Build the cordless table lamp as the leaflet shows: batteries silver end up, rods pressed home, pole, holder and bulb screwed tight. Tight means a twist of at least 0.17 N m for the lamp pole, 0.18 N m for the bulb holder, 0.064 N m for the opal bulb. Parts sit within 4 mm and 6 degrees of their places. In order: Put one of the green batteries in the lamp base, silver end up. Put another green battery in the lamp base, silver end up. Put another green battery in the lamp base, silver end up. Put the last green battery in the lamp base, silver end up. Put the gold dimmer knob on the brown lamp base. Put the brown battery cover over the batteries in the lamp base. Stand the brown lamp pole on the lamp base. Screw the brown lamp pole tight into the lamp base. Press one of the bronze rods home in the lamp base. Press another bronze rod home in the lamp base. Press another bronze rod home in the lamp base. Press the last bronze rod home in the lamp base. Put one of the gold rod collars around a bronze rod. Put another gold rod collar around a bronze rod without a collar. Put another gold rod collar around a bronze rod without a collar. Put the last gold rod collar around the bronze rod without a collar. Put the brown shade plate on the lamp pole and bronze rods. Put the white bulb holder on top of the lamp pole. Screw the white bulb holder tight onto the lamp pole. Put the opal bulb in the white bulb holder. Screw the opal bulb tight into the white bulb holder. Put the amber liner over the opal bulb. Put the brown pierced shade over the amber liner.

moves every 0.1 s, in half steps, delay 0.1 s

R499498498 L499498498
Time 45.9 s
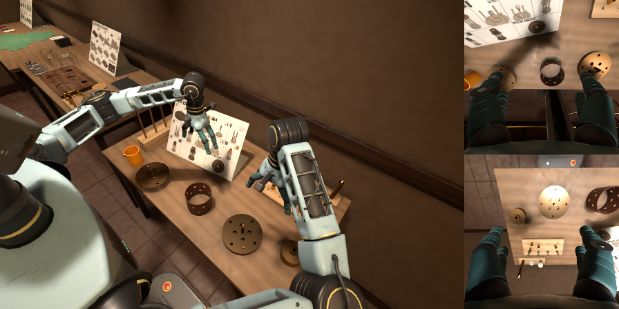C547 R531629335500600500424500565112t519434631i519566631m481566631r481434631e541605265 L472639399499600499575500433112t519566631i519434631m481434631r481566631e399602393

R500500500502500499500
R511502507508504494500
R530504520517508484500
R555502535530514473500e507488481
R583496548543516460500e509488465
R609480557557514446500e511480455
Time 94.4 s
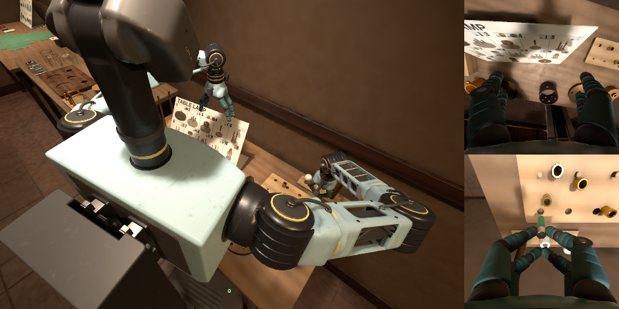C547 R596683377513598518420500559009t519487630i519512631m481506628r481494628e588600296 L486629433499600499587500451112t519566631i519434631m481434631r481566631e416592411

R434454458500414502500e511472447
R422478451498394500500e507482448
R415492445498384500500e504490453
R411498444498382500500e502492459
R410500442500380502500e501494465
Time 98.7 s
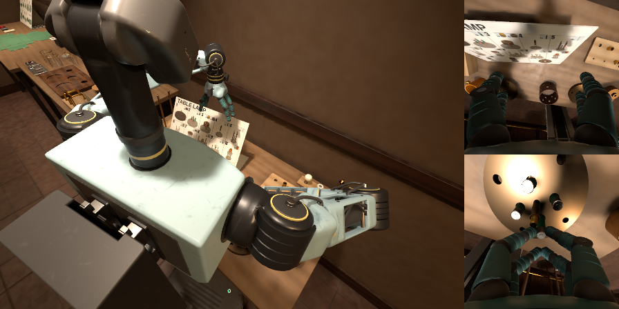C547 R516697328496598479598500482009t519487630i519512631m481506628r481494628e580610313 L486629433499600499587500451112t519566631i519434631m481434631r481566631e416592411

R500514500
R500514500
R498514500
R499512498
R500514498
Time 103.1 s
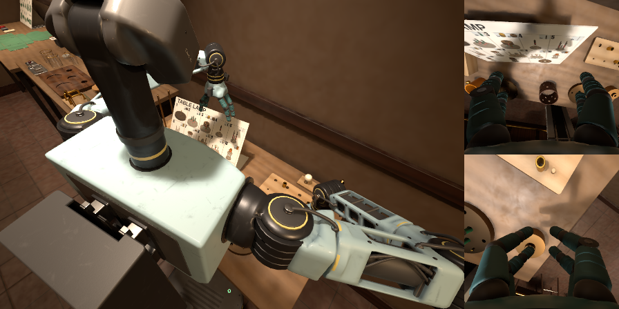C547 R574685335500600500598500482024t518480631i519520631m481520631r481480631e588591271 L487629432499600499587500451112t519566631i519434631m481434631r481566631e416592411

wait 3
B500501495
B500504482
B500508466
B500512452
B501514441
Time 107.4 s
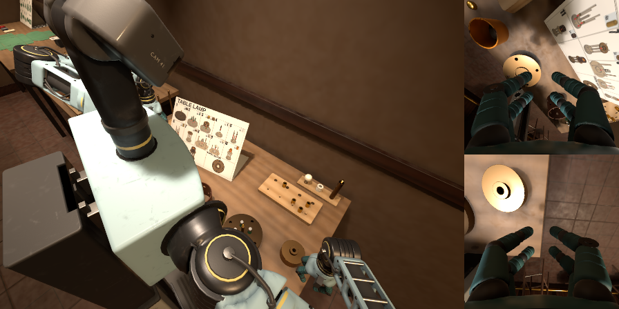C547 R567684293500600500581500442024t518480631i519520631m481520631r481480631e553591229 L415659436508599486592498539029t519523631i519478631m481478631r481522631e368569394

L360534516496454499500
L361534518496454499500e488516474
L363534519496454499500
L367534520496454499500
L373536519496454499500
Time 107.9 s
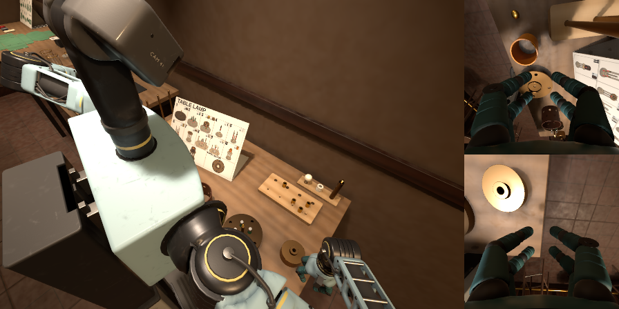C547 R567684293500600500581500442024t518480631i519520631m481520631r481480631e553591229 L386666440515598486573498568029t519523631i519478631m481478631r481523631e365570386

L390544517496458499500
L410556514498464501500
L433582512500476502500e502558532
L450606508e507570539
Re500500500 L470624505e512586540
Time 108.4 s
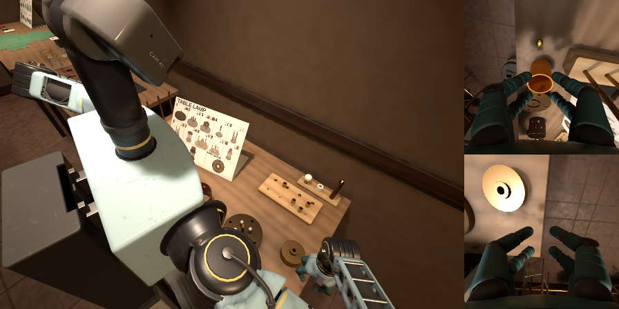C547 R567684293500600500581500442024t518480631i519520631m481520631r481480631e553591229 L364682444520597488552499585029t519523631i519477631m481477631r481523631e365582391

L483626502e517588537
L496608501
L502580500
L504548501
L504526501e506526501
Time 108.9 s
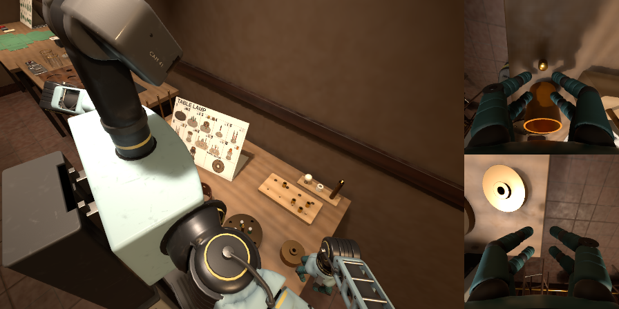C547 R567684293500600500581500442024t518480631i519520631m481520631r481480631e553591229 L362702444520597488552500585029t519523631i519477631m481477631r481523631e368595396

Le501514496
hold
hold
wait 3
L500498498
L500496498
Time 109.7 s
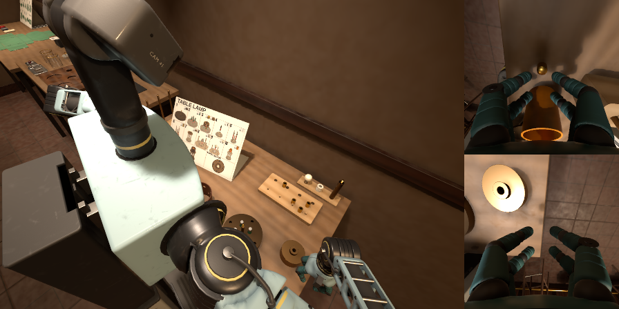C547 R567684293500600500581500442024t518480631i519520631m481520631r481480631e553591229 L362704444519598489552500585029t519523631i519477631m481477631r481523631e369598396

hold
hold
hold
L505512497e501522490
L509524496e501542480
L509534496e506560475
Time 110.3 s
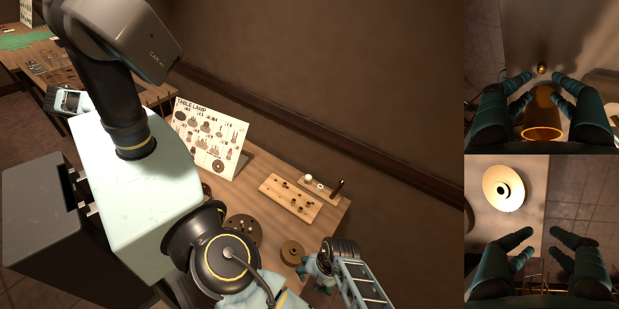C547 R567684293500600500581500442024t518480631i519520631m481520631r481480631e553591229 L363705444519598489552500585029t519523631i519477631m481477631r481523631e369601395

L505534497e510560478
L502526499e511546488
L500516498e506526491
hold
hold
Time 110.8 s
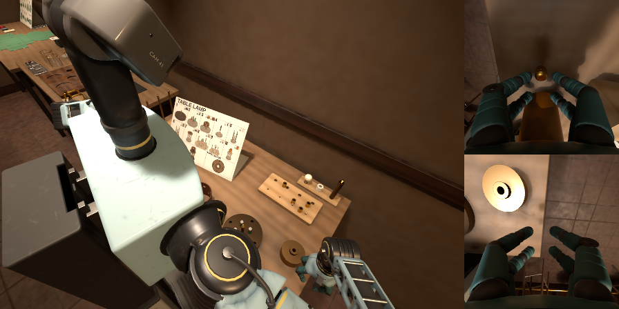C547 R567684293500600500581500442024t518480631i519520631m481520631r481480631e553591229 L364711444519597489552500585029t519523631i519477631m481477631r481523631e370610392

hold
hold
L498500500t500497499i500504499m500504499r500496499
Lt500493498i500511497m500511497r500490497
L498498500t500497499i500505499m500505499r500496499e501508494
Lt500494498i500510497m500510497r500490497e501506496
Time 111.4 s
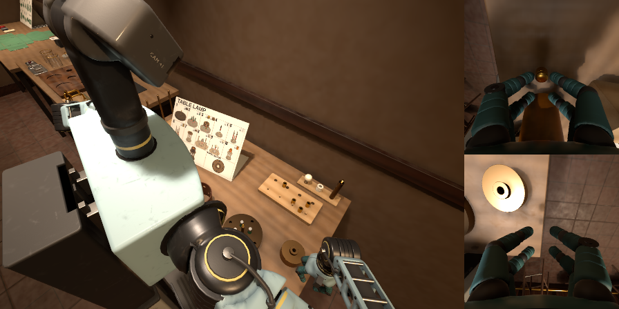C547 R567684293500600500581500442024t518480631i519520631m481520631r481480631e553591229 L363711444519598489552500585018t519518630i519484630m481484630r481517629e370610392

L499498498t500502501i500496501m500496501r500504501
Li500495502m500495502
Lt500503502i500494502r500506502
Li500497501
Lt500495500i500505500m500504500r500497501
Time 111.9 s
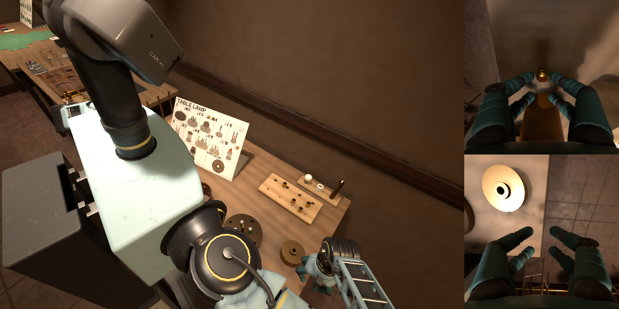C547 R567684293500600500581500442024t518480631i519520631m481520631r481480631e553591229 L363711444519598489552499585024t519520631i519480631m481481631r481519630e370611391

Li500505500m500505500
Lt500494500i500505500m500505500r500495500
Lt500499500m500505500r500495500
Li500500499m500505500r500495500
Lr500495500
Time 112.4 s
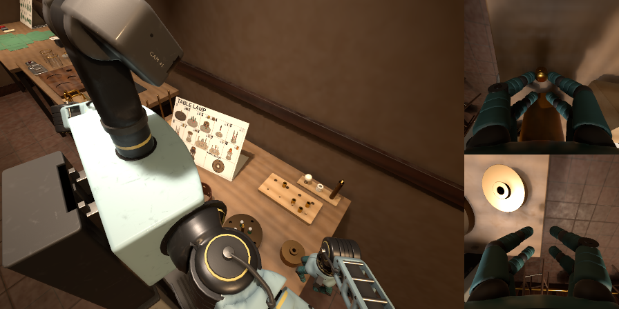C547 R567684293500600500581500442024t518480631i519520631m481520631r481480631e553591229 L363711444519598489552500585017t519516632i519483632m481487631r481514631e370611391

Lt500490496i500513495m500510495r500490495
Lt500482493i500525489m500520489r500480489
Lt500478489i500532482m500526483r500474483
Li500532483m500522486r500478487
L500496500t500480490r500479487
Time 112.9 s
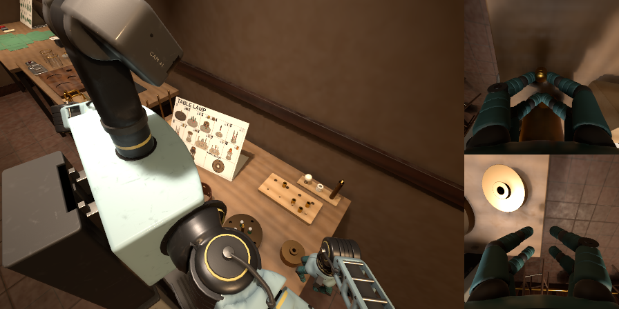C547 R567684293500600500581500442024t518480631i519520631m481520631r481480631e553591229 L363711444519598489552500585012t519513630i519485631m481495628r481506628e370611391

L500476498
L500448498t500481491i500533482
L500410498
L503382497e467428467
L507366496e470424457
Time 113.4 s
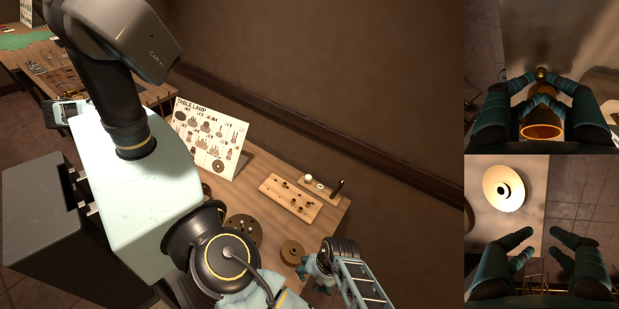C547 R567684293500600499581500442024t518480631i519520631m481520631r481480631e553591229 L363701444519598489552499585012t519512630i519484631m481495628r481506628e367605389

L517364492e475432452
L546384483499504498500e481434454
Re499502498 L578410470499510498500e488422468
L606444459499514498500e497410489
L622472451499514498500e504408507
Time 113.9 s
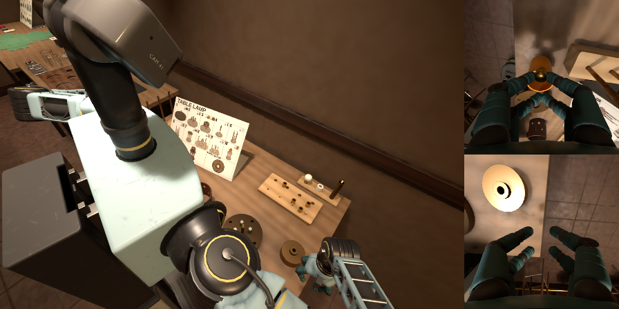C547 R567684293500600500581500442024t518480631i519520631m481520631r481480631e553592229 L374676439518598489556499583012t519512630i519484631m481495628r481506628e362585379

L632492445499514498500
L634500444499514498500
L634502444499514498500
L634500444499512498500e508488527
L636500444499512498500e509498535
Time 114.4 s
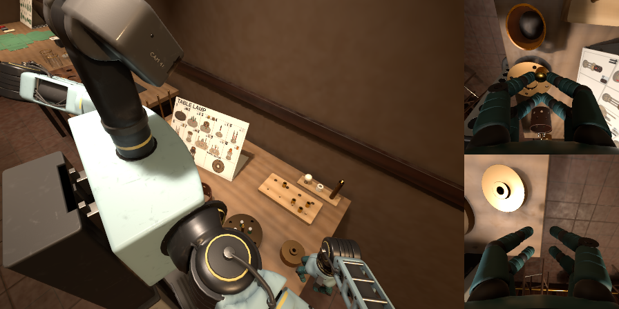C547 R567684293500600499581500442024t518480631i519520631m481520631r481480631e553591229 L402675428516598487564500577012t519512630i519484631m481495628r481506628e364574383

L636500446499514498500e509508544
L635500448499514498500
L635500450499514498500
L635500450499514498500
L633500447500514498500e541536591
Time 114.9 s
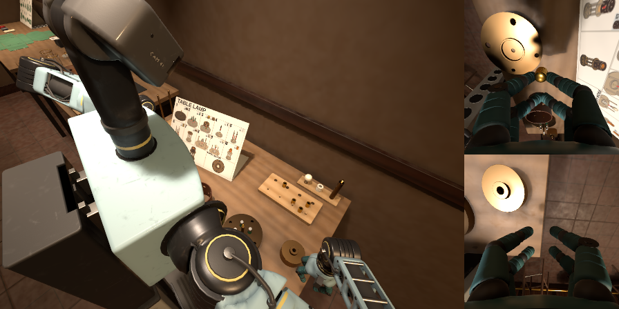C547 R567684293500600500581500442024t518480631i519520631m481520631r481480631e553591229 L431675416515598484572500570012t519512630i519484631m481495628r481506628e368577397

L630498443500514498500
L626494437500514498500
L621494432500514498500
L613496422500514498500
L606498408499514498500
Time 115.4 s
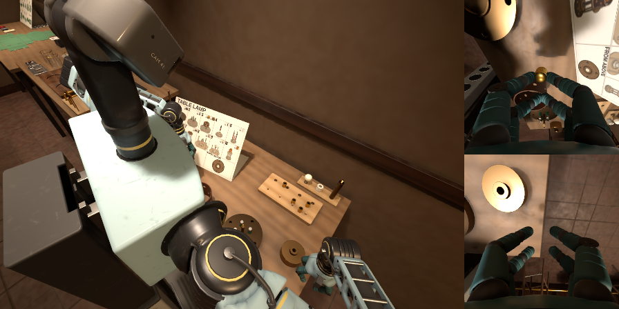C547 R567684293500600500581500442024t518480631i519520631m481520631r481480631e553592229 L455675404514598483578500563012t519512630i519484631m481495628r481506628e379584414

L597498397498514500500
L591500387498514500500e642546576
L587498380500514498500e662546562
L581498378500514498500t500482492i500533481
L581498378500512498500
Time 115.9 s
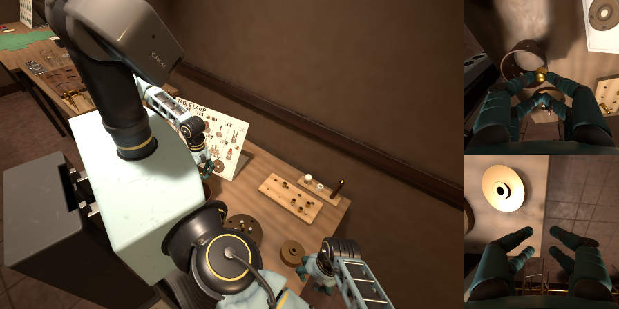C547 R567684293500600499581500442024t518480631i519520631m481520631r481480631e553591229 L477675378511598482585500553012t519513630i519484631m481495628r481506628e415596433

L580500382499512498500
L579498384499514498500e670544482
L577498384499514498500e662540463
L577496384498514500500e656534447
L577496384498514500500
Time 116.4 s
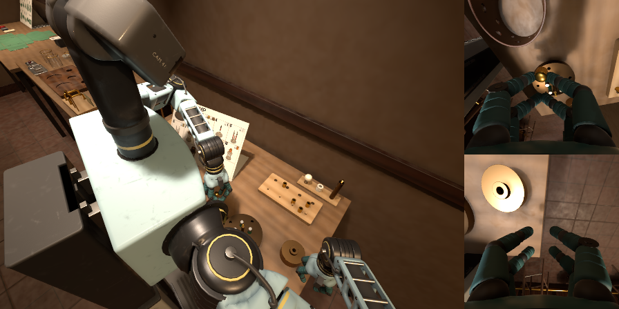C547 R567684293500600499581500442024t518480631i519520631m481520631r481480631e553591229 L494675353510598481590500544012t519513630i519485631m481495628r481506628e452606428

L579498384498514500500
L579500386499514498500
L580506388499514498500
L574526397499512498500
L565554407499510498500
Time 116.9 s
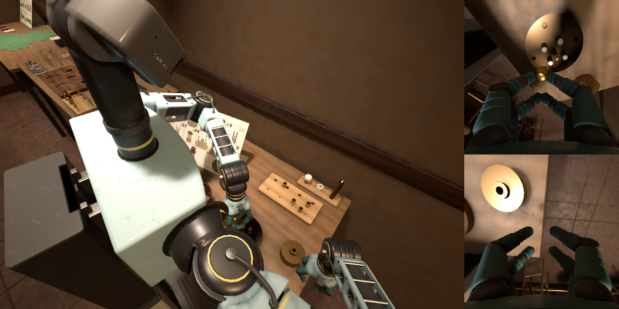C547 R567685292500600500581500442024t518480631i519520631m481520631r481480631e553592229 L511676328507598480594500535012t519513630i519485631m481495628r481506628e477612408

L545588435
L526608463500504498500
L509602488e499536463
L502582500
L499552506499500498500
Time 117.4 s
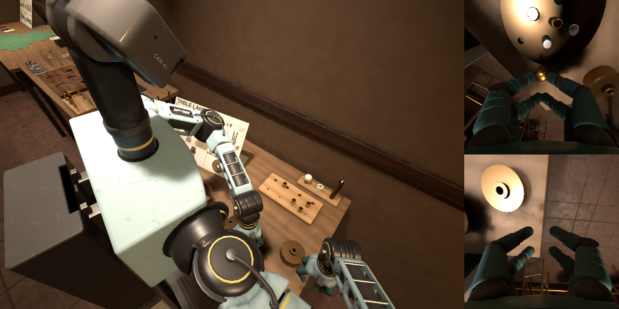C547 R567684293500600500581500442024t518480631i519520631m481520631r481480631e553591229 L517695319507598480595500531012t519513630i519485631m481495628r481506628e481620395

L496530507
hold
Lt500487495i500526487m500514493r500486493
Lt500493498i500517493m500506498r500495498
Lm500506497
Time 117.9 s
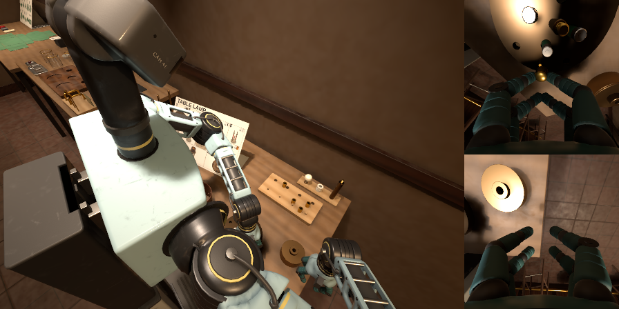C547 R567685292500600500581500442024t518480631i519520631m481520631r481480631e553591229 L517699319507598479595500532013t518514631i519485631m481495628r481506628e480622395

Lt500491497r500494497
hold
L498500500
hold
L496500501
L493500502
L491502502
L494506500
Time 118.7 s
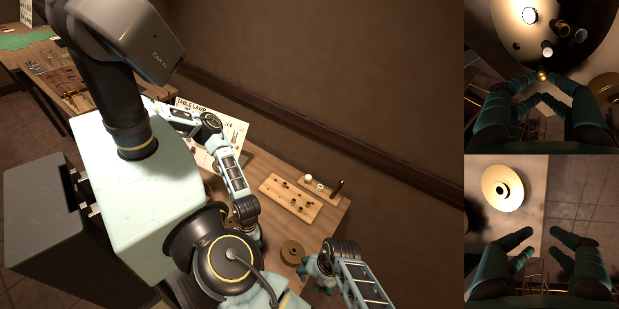C547 R567685292500600500581500442024t518480631i519520631m481520631r481480631e553591229 L517699320507598479595500532013t518514631i519485631m481495628r481507628e480622395

L496510499
L496512499
L498514500
L498514501
L498514501
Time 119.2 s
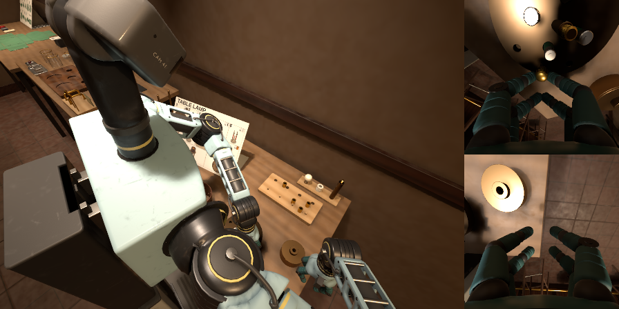C547 R567685292500600500581500442024t518480631i519520631m481520631r481480631e553591229 L517702319507598479595500532013t518514631i519485631m481495628r481507628e479623395

L498512501
L498512500
L498516501t500488495i500519491m500509495r500490495
L498518501t500486494i500522489m500512493r500487493
L498512501t500490496i500516493m500506497r500494497
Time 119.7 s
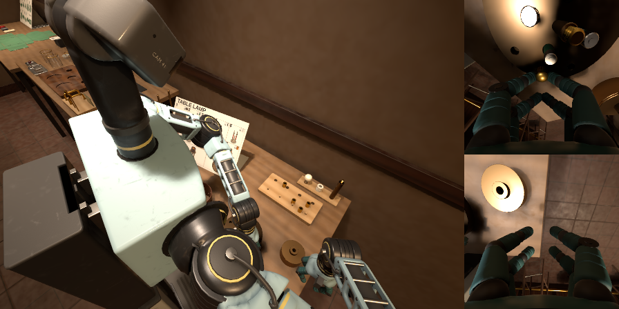C547 R567685292500600500581500442024t518480631i519520631m481520631r481480631e553591229 L517704319507598479595500532012t518514631i519486631m481495628r481506628e479624394

Lt500491497
Lt500490497i500517493m500507497r500493497
Lt500488496i500520491m500511495r500489495
Lt500485494i500523489m500514493r500486493
Lt500483493i500526487m500516491r500484491
Lt500485493i500523488m500515491r500485491
Lt500494498i500510496m500506497r500494497
Lt500501500i500499500m500499500r500501500
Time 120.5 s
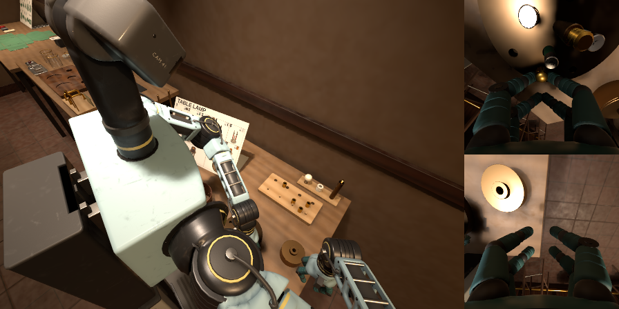C547 R567685292500600500581500442024t518480631i519520631m481520631r481480631e553591229 L517706319507598479595500532013t518514631i519485631m481495628r481507628e479625393

Lt500503500i500497500m500497500r500503500
Lt500505500i500496500m500495500r500505500
L498500500t500508500i500493500m500489501r500510501
Lt500508500m500488502r500510502
Lt500506500i500498500m500490502r500509502
Lt500504500
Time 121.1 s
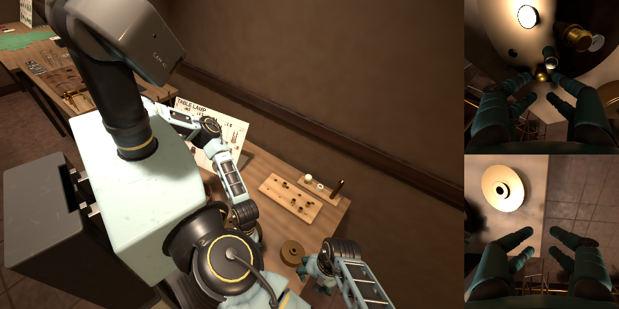C547 R567685292500600500581500442024t518480631i519520631m481520631r481480631e553591229 L517706319507598479595500532030t518523631i519478631m481482630r481518630e479625393

L498482501m500497501
L496460501t501500500i500501500m500500501r500500501
L495432505t500494498i500507498m500507498r500493498
L493412511t500498500i500500501m500499500r500501500
L488414538501500502500t500498499i500504499m500502499r500498499
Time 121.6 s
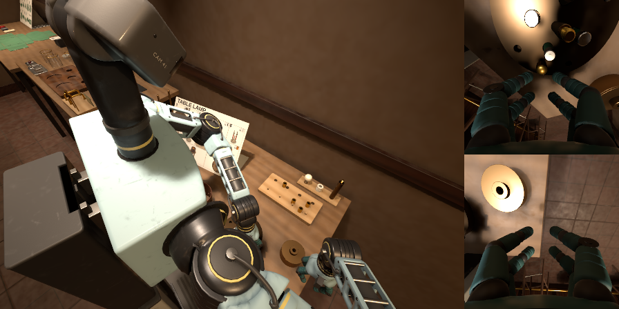C547 R567685292500600500581500442024t518480631i519520631m481520631r481480631e553591229 L516699320508598479595499532025t519522630i519481630m481483630r481517630e479623395

L480428569505500503500t500500501i500497501m500496501r500504501
L475448599507500504500
L471460614507500504500m500497501r500503501e456452582
L468468624507500504500
L465472627507500504500
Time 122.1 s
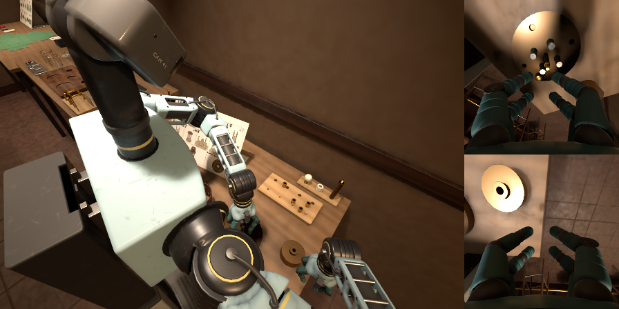C547 R567685293500600500581500442024t518480631i519520631m481520631r481480631e553591229 L513685337506598483595499532027t519522631i519479631m481479631r481521631e475614410

L463474627509500504500
L461472626509500504500
L456472625509502504500
L449472625509502504500
L442470621509500504500
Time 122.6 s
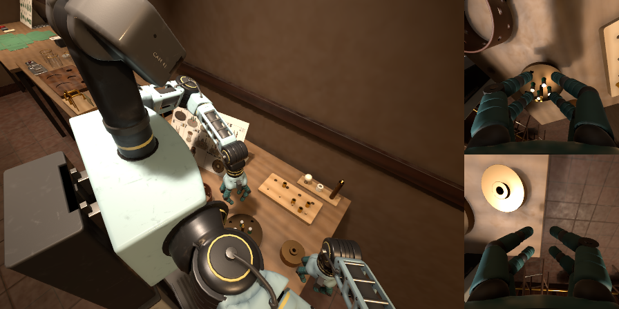C547 R567685292500600500581500442024t518480631i519520631m481520631r481480631e553591229 L504679367504599489595499532027t519522631i519479631m481479631r481521631e455602428

L435470617509500504500e395452539
L429468614509500504500
L430468612509500504500
L429470608509500504500
L428472603507500504500
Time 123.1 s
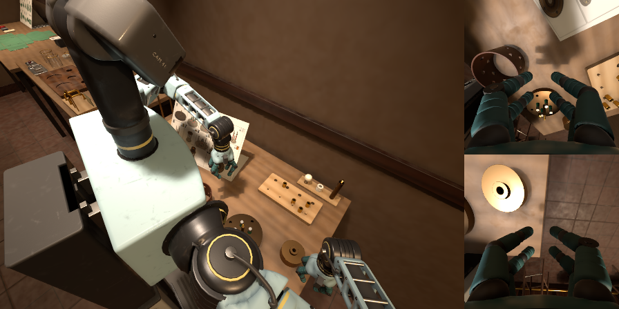C547 R567685293500600500581500442024t518480631i519520631m481520631r481480631e553591229 L492673390503600494595499532027t519522631i519479631m481479631r481521631e435595434

L436478587507500504500
L450482568505500503500
L467490541
L479494524
L491498510
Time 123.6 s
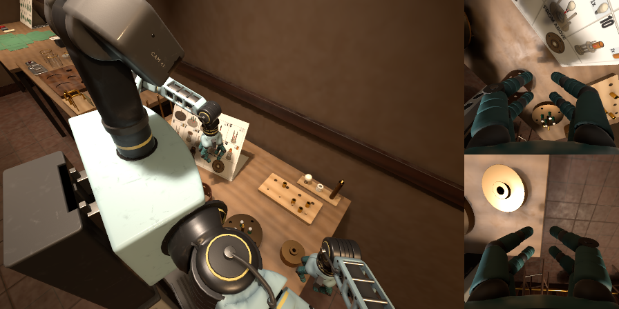C547 R567684293500600500581500442024t518480631i519520631m481520631r481480631e553591229 L481668406501600498595500532027t519522631i519479631m481479631r481521631e414590434

L495500505502500500500
L498500501
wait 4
L499500498
L497500497
hold
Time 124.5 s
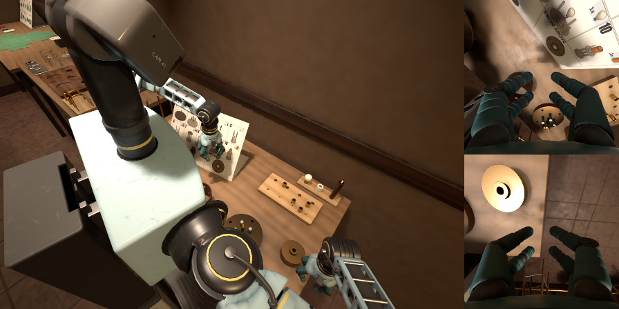C547 R567684293500600500581500442024t518480631i519520631m481520631r481480631e553591229 L481669407501600499595500532027t519522631i519479631m481479631r481521631e414590433

hold
hold
R494506515500502500500t500496500i500504500m500505500r500496500
R491512535t500484500i500516500m500516500r500484500
R486522564500506500500t500473500i500527500m500527500r500473500
R482530586500508500500t500469500i500533500m500533500r500467500
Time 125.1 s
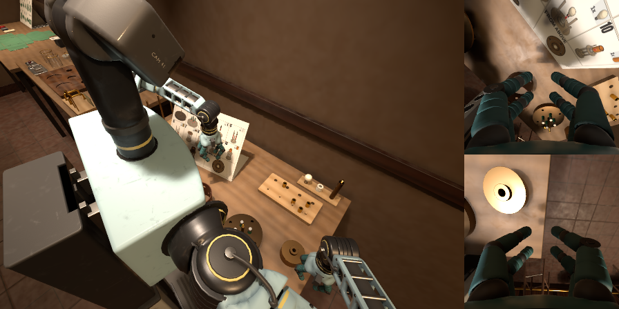C547 R566686296500600499581500441043t518470631i519529631m481529631r481471631e556593234 L481669406501600499595500532027t519522631i519479631m481479631r481521631e414590433

R479534600500510500500t500477500
R479534600500508498500e540526603
R481528584500506498500
R484522562502506499500
R490512539
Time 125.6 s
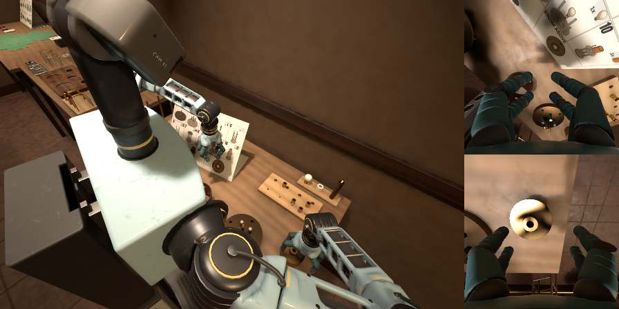C547 R563693314500600499577499437098t518442631i519557631m481557631r481443631e564598251 L481669407501600499595500532027t519522631i519479631m481479631r481521631e414590433

R495506519i500501500
hold
R498500501
hold
hold
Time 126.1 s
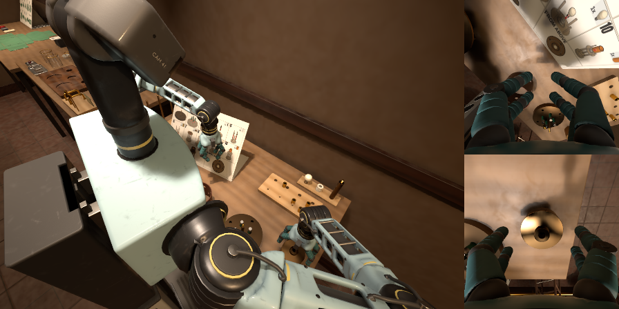C547 R562694320500600500576500435100t518442631i519558631m481558631r481443631e565599256 L481669407501600499595500532027t519522631i519479631m481479631r481521631e414590433

hold
R499516496
R499532496
R497550495
R499558496
R497554495
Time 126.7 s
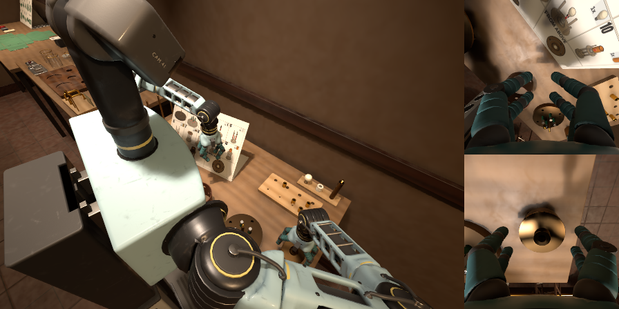C547 R562700319500600500576500435100t518442631i519558631m481558631r481443631e565603258 L481669407501600499595500532027t519522631i519479631m481479631r481521631e414590433

R497542497
R497524497
hold
hold
hold
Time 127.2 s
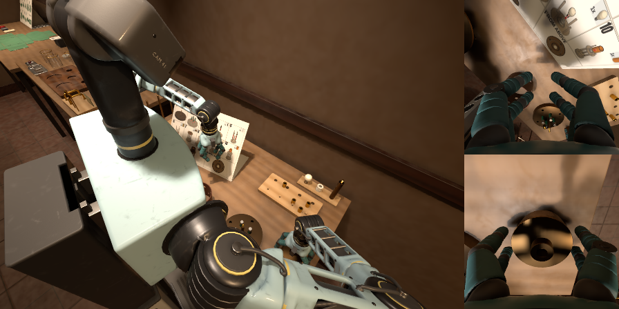C547 R562707319500600500576500435100t518442631i519558631m481558631r481443631e564605260 L481669407501600499595500532027t519522631i519479631m481479631r481521631e414590433

Rt500505500i500494500m500494500r500506500
Rt500512500i500488500m500488500r500512500
Rt500511500i500488500m500488500r500512500
Rt500511500i500489500m500488500r500511500
Rt500501500i500498500m500497500r500502500
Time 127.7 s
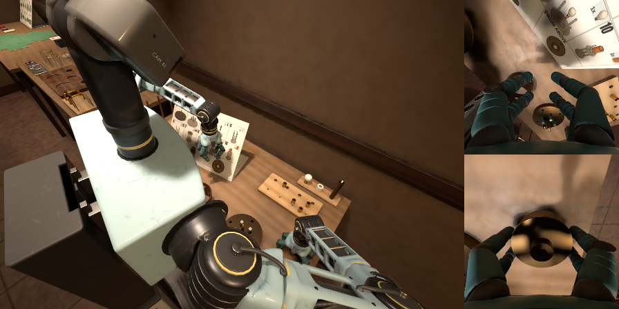C547 R562707319500600500576500435077t518454631i519547631m481545631r481454631e564605260 L481669407501600499595500532027t519522631i519479631m481479631r481521631e414590433

Rt500504500i500491500m500492500r500508500
Rt500510500i500483500m500485500r500516500
Rt500513500i500478499m500480499r500521499
R498496500m500482499
R500480500
R498458501
R486430505
R468414510
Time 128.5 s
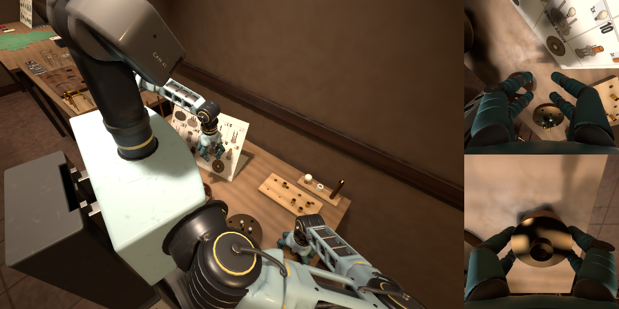C547 R562703319500600500576500435074t519456631i519545631m481543631r481456631e564603257 L481669407501600499595500532027t519522631i519479631m481479631r481521631e414590433

R440420524
R413436533e509482529
R394450543e509494552
R385454545e507504562
R383456546e502514571
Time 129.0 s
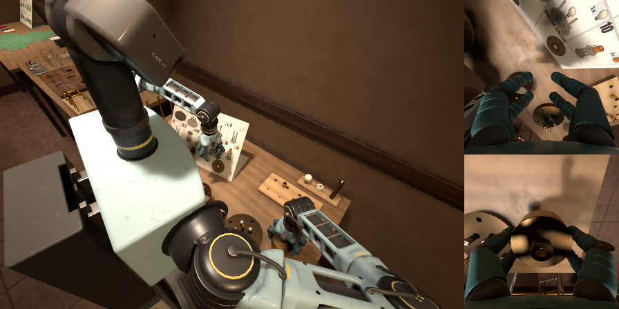C547 R549689325500600500576500435074t519456631i519545631m481543631r481456631e566599260 L481669407501600499595500532027t519522631i519479631m481479631r481521631e414590433

R381458544e500512581
R381460544e493516591
R386470541
R407500534
R432534524
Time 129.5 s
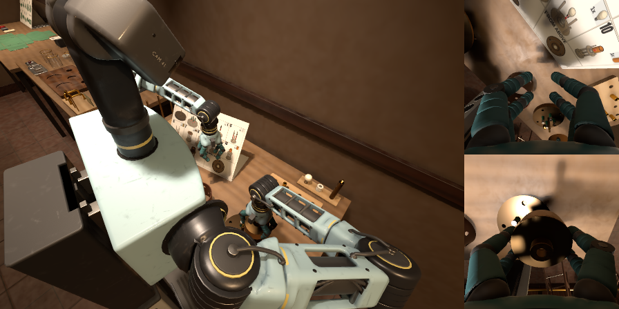C547 R522681336500600500576499435074t519456631i519545631m481543631r481456631e565604281 L481669407501600499595500532027t519522631i519479631m481479631r481521631e414590433

R462554513
R484556504
R498540500
R500522498
hold
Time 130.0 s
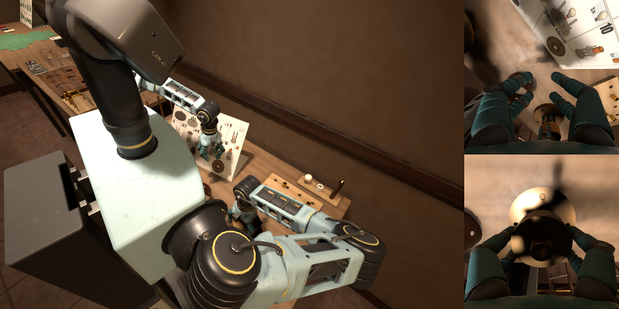C547 R515690339500600499576500435074t519456631i519545631m481543631r481456631e562610286 L481669407501600499595500532027t519522631i519479631m481479631r481521631e414590433

hold
hold
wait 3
R501498496
hold
hold
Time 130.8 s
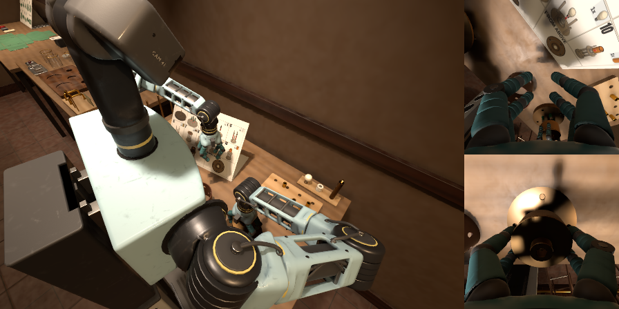C547 R516691339500600500576500435074t519456631i519545631m481543631r481456631e562610285 L481669407501600499595500532027t519522631i519479631m481479631r481521631e414590433

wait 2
R499500496
R498502493
R498506493
R497508495
R499512498
